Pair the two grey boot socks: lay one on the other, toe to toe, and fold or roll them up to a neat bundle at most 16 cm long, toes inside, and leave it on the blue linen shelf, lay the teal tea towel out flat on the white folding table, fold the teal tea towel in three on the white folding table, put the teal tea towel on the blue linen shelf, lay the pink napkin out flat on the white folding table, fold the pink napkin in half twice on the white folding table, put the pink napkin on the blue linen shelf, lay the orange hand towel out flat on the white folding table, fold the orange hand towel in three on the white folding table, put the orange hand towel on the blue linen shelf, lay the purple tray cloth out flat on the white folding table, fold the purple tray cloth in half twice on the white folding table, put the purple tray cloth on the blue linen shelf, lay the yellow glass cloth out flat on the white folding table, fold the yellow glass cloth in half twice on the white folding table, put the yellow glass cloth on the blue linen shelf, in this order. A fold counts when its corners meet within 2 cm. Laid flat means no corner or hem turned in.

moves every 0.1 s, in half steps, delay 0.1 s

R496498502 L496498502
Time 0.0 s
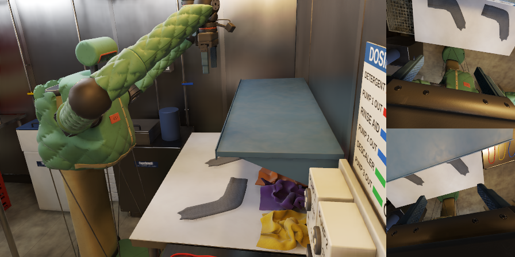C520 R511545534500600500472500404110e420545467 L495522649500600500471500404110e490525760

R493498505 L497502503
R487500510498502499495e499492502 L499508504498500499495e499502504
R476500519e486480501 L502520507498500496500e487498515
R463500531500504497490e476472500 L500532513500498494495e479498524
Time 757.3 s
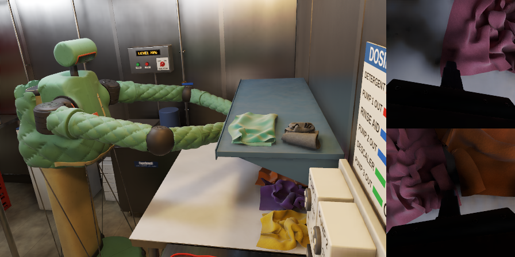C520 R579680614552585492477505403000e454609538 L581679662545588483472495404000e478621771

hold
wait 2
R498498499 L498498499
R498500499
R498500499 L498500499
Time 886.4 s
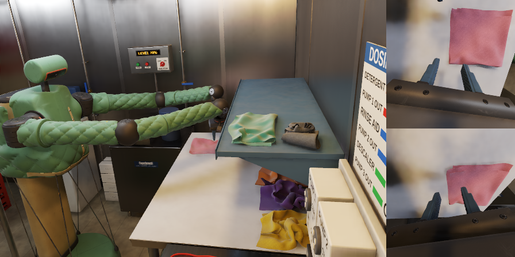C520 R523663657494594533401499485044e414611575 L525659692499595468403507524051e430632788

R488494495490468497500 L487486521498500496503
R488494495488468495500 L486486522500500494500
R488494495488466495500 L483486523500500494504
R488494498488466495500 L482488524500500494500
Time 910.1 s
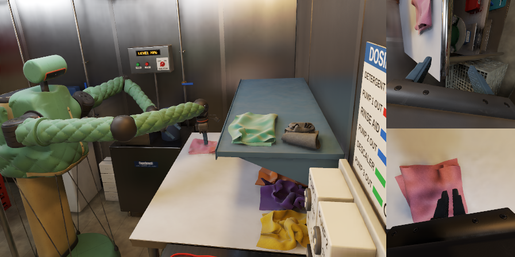C520 R506670661508600500493500400003e412605570 L460677725570562464445579528080e355608847

R521512476498500499495
R519520484
R516520490
R512514492
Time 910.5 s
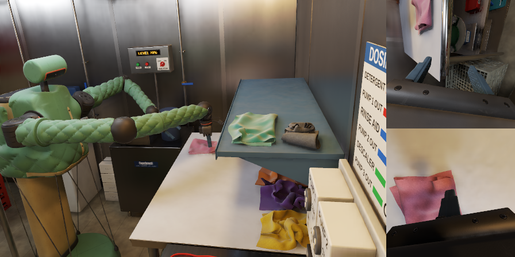C520 R511674656509600499493499400000e413607570 L460677726570562464445579528080e355608847

R507508495
R505504497502500501500
R507504498
R506506500
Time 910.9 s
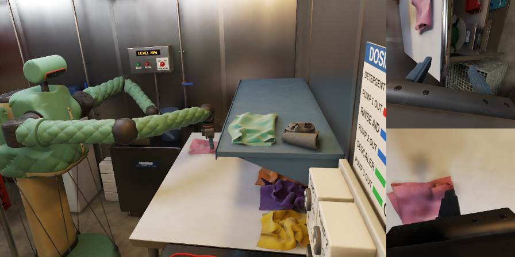C520 R514676655508600499493500400000e413609571 L460677725570562464445579528080e355608847

R504506498499500502500
R504506498
R504506498502500501500
R504506498502500501500
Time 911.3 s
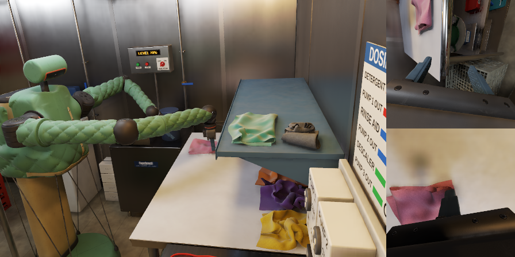C520 R515678655507600499493499400000e414611574 L460677726570562464445579528080e355608847

R503506497
R501506498499500502500
hold
R497500500
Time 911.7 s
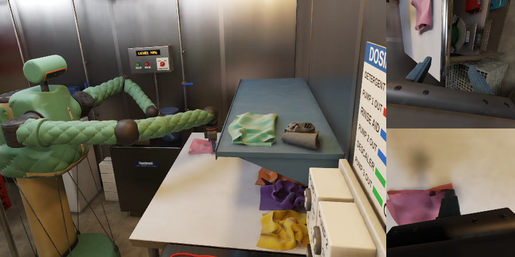C520 R517680655505600499493499400000e414612575 L460677725570562464445579528080e355608847

R497498497
hold
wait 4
R497496497
hold
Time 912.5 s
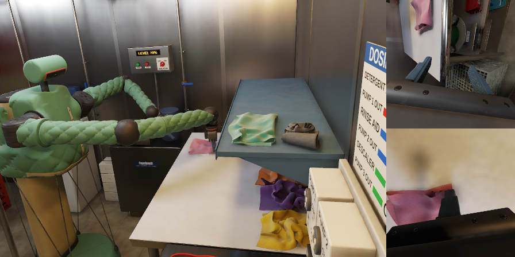C520 R517681655505600499493499400000e414612576 L460677726570562464445579528080e355608847

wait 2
R498498499
R498500499
R496502499
R496504499
R497504497
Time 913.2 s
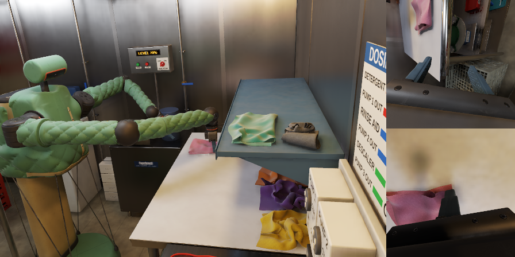C520 R517681655505600499493499400000e414613576 L460677726570562464445579528080e355608847

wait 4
R496504499
hold
hold
R496496499
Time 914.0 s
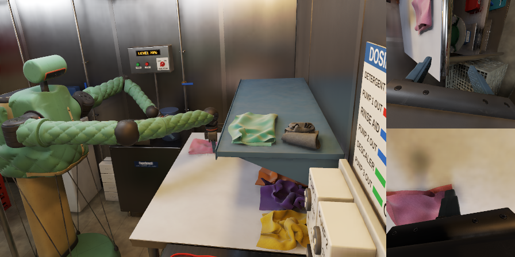C520 R517681655505600499493499400000e414613576 L460677726570562464445579528080e356608847

R496494499503500500514
R497488497506498500506
R495478496508498499507
R494474495508500499500
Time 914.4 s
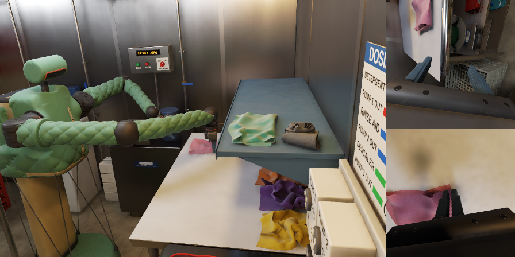C520 R517681655505600501494501400014e414613574 L461677726570562464445579528080e356608847

R494476495510500501511
R494478495513498500500
R494480492517498499526
R492482488523500498500
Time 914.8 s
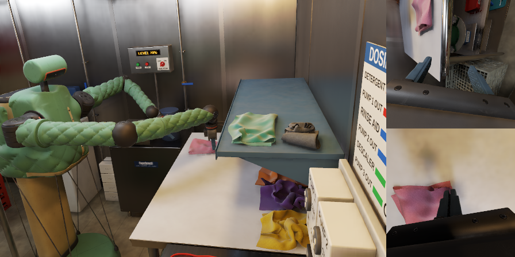C520 R516676654505599509494509401002e413613570 L460677726570562464445579528080e355608847

R489480485525500498530
R489482485528500498500
R489482488531500498514
R489484485531500498500
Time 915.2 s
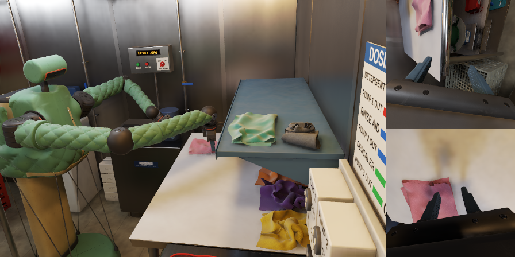C520 R514672652507596526495527404045e409617559 L460677725570562464445579528080e355608847

R489484488525500498506
R489490491520500498500
R494492495513500498500
R495496496506500500500
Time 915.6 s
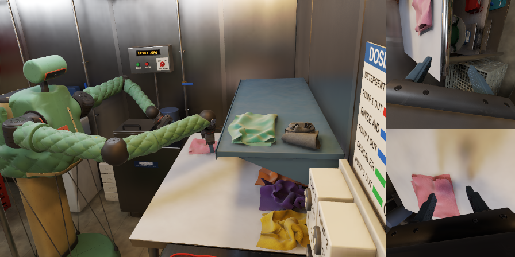C520 R513670649508589544495545411065e405624549 L460677725570562464445579528080e355608847

hold
hold
R493494505497500500504
R491490511492500501503
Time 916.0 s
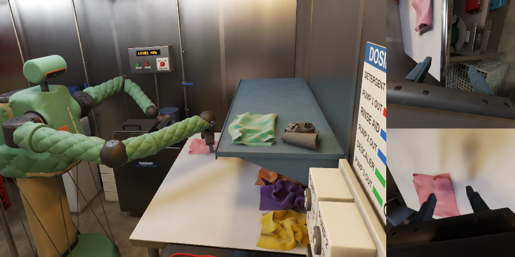C520 R513670649508588546495547412065e405625548 L460677726570562464445579528080e355608847

R487486518485500503500
R482484524479500503500
R479484534476500503500
R473484540473498504500
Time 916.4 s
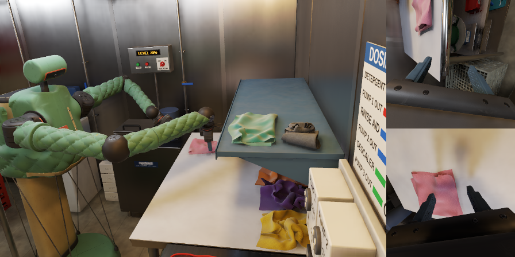C520 R510668653507593537495537407068e407619552 L460677725570562464445579528080e355608847

R475486539473500504500
R474490536476500503500
R473496538477500502505
R472504539480500502500
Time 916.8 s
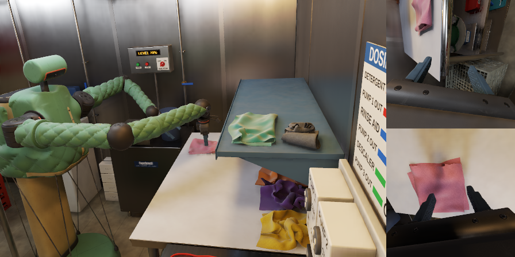C520 R505666662504598519494519402068e411611562 L460677726570562464445579528080e355608847

R469512539482500500497
R468522538482500500500
R474522528486500501500
R480522520492500501500
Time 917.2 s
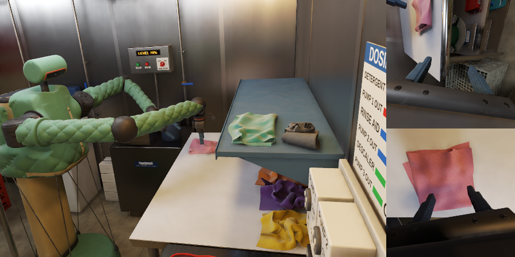C520 R499670670504600504494504400070e413607572 L460677726570562464445579528080e355608847

R489522507
R493524502
R496526499500500500500
R496526499
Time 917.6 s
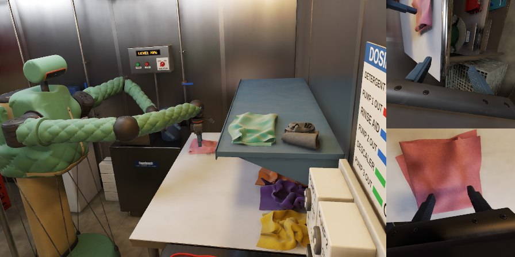C520 R497675673503600500494500400070e414608575 L460677725570562464445579528080e356608847

R497520500
R499512502
hold
hold
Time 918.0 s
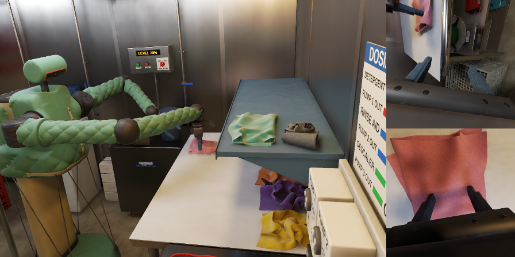C520 R497680673503600500494500400070e414611575 L460677726570562464445579528080e355608847

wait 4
R498496499
hold
R497496497
hold
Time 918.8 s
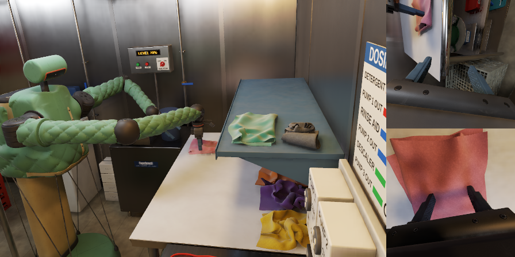C520 R497681673503600500494500400070e414611575 L460677726570562464445579528080e356608847

hold
R498500499
R498502499
R497502500
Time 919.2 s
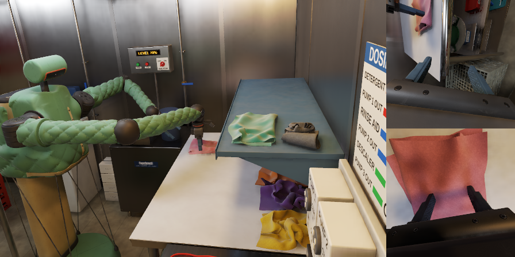C520 R497681673503600500494500400070e414611575 L460677726570562464445579528080e356608847

R496502499
R497504497
R497504497
hold
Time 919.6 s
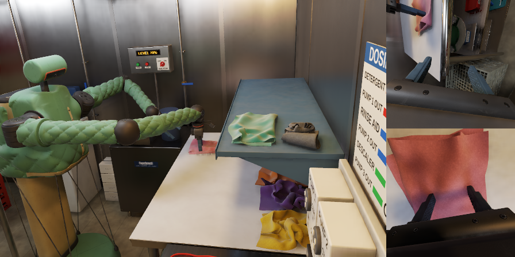C520 R497682673503600500494500400070e414612575 L460677726570562464445579528080e356608847

R498504499500502500500
R498504499500504500500
R498502499500506500500
R498502499501510498500
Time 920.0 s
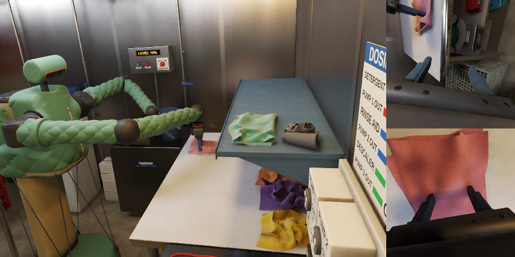C520 R497682673503600499492499400070e414612576 L460677726570562464445579528080e356608847

R498502499501516498500
R497502497500522500500
R498502499500524500500
R498502499500528500500
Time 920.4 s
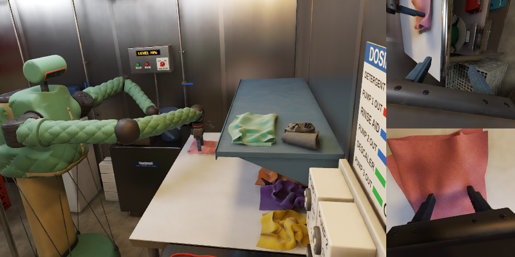C520 R497682673503600499480499402070e414612576 L460677725570562464445579528080e356608847

R498502499501532498500
R500502497501532498500
R500502497500530500500
R498504499500532500500
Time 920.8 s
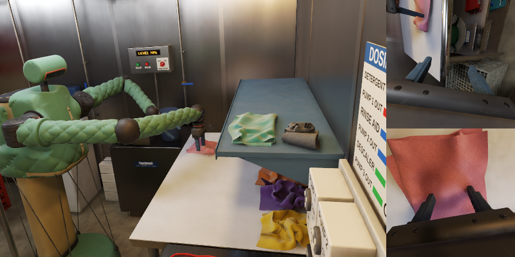C520 R498682673503600498459499409070e414611577 L460677726570562464445579528080e356608847

R498502499500532500500
R497502497500530500500
R497502497501528498500
R494502498501526498500
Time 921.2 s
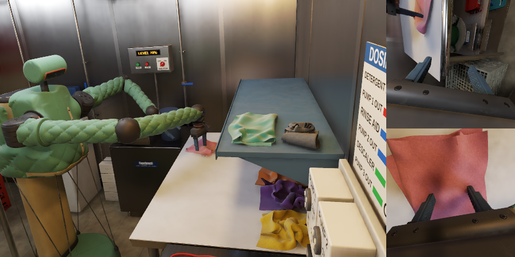C520 R498682673502600497439499420070e414611578 L460677726570562464445579528080e356608847

R493504499500526500500
R492502501500528500500
R489502501500528500500
R486502501500528500500
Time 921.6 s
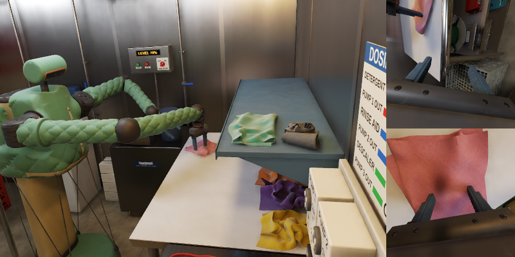C520 R497682673502600497425499434070e414611578 L460677726570562464445579528080e356608847

R484504500498528499500
R484502500498528499500
R483502501500530500500
R482504503500528500500
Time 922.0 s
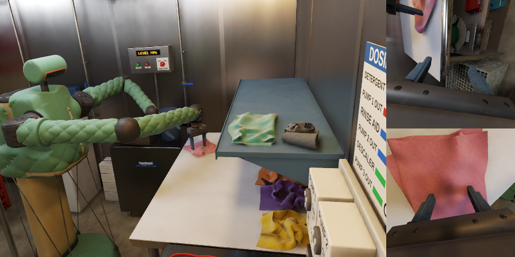C520 R494682674501600496413499451070e414611577 L460677726570562464445579528080e356608847

R482504503500526500500
R483502501500526500500
R483504501500528500500
R479504503501530498500
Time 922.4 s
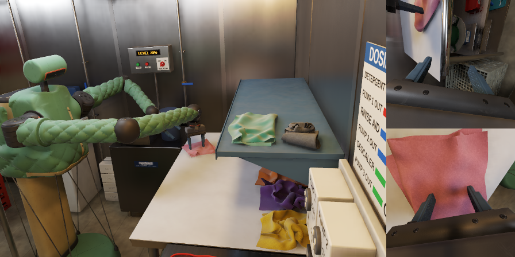C520 R491682675501600496405499469070e414610577 L460677726570562464445579528080e356608847

R475504505501530498500
R474504506500530500500
R474504509500530500500
R474504509500528500500
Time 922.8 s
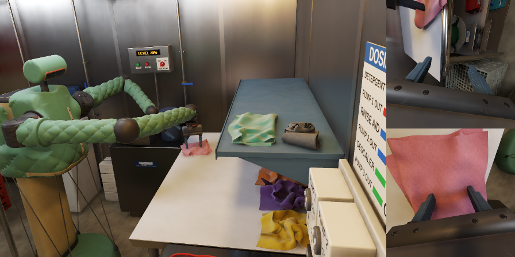C520 R487682676500600496400500491070e414610575 L460677725570562464445579528080e356608847

R475504508500528500500
R475504508500526500500
R478504505500522500500
R483504504500514500500
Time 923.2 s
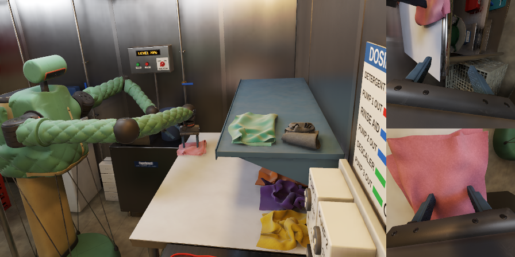C520 R482682678499600497401499510070e414610575 L460677726570562464445579528080e356608847

R487504502498508499500
hold
R496504499500502500500
hold
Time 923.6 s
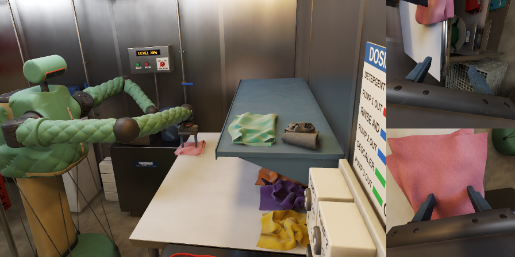C520 R480682679499600496401500516070e414610574 L460677726570562464445579528080e356608847

hold
hold
R496484499
R497464500500500497500
R500450500500500494500
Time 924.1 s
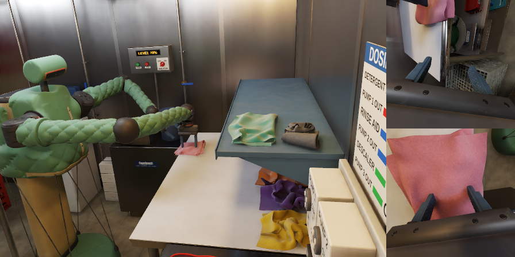C520 R480681679499600496401500516070e414609574 L460677726570562464445579528080e356608847

R497446497498500493504
R492454494499500492500
R487468491499498489500
R480476486500498484500 L497498497
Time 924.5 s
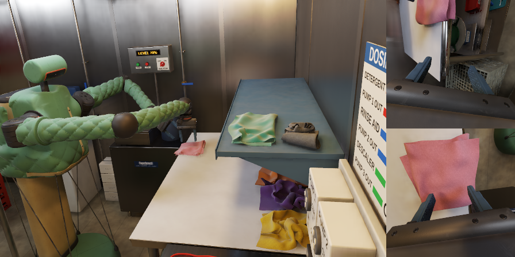C520 R480671679504600496401505516074e413603573 L460677726570562464445579528080e356608847

R472476481498496480500 L495498496
R460478473498496477500 L495498496
R451480471501496474503 L497500495
R446486467499494473500 L497500495
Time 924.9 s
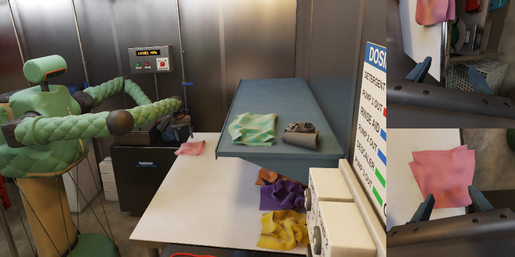C520 R475666675518598495403519513074e410597564 L460677725570562464445579528080e356608847

R445490469498494472503 L497500495500500500504
R448490474499494470500 L497502495
R453492475499496473500 L495502493
R457494476498496475500 L495504493
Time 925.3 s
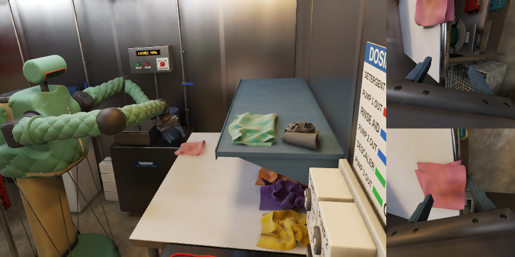C520 R464664669540592496409540509080e405591552 L460678724570562464445579528080e357609847

R457496479498496475503 L495504490498498499500
R453508478498496472500 L495506485
R449522477498496472500 L493510478
R447532481498496475500 L490512475501498498500
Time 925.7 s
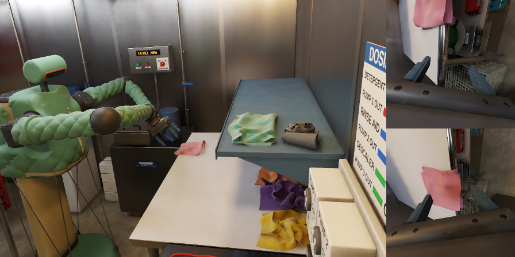C520 R454664664557582496418558506083e402588546 L459679722570561464445579527084e358611846

R452538485498496475500 L488514471500498497505
R459542489500496476500 L488516468
R468544491498498480505e509532508 L489518470500498500503
R479550490499498483500 L490520468
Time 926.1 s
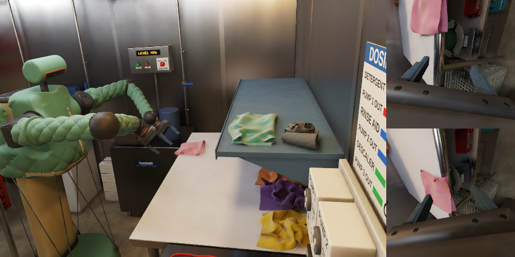C520 R445673661572569498431572503083e402593543 L457683716572560464446580526089e364616844

R492552488499500486500 L490520468500498497500
R498560487501500490497 L487520466
R498562490501500493500e509546511 L483518467500498497503
R498552493500500494500 L485514471
